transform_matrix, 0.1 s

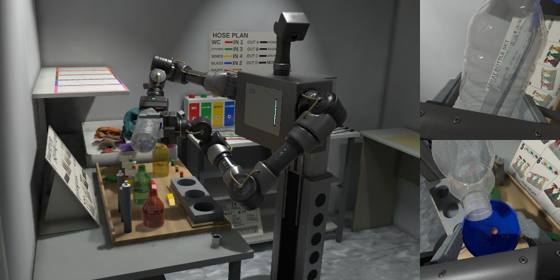R 469 -271 280, 37 52 -77, 82 -58 0, 83. L 563 -131 314, 87 -49 0, -8 -13 -99, 79. Base. Camera 1110 1188 695, -51 -81 -29, -85 53 2
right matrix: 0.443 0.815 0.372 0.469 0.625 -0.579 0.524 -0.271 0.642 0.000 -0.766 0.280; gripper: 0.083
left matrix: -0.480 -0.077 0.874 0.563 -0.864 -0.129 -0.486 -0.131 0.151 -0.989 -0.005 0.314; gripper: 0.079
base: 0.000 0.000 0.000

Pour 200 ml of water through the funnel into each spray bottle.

right matrix: 0.421 0.835 0.354 0.451 0.640 -0.550 0.537 -0.291 0.643 0.000 -0.766 0.282; gripper: 0.081
left matrix: -0.517 -0.083 0.852 0.553 -0.843 -0.126 -0.524 -0.156 0.150 -0.989 -0.005 0.315; gripper: 0.071
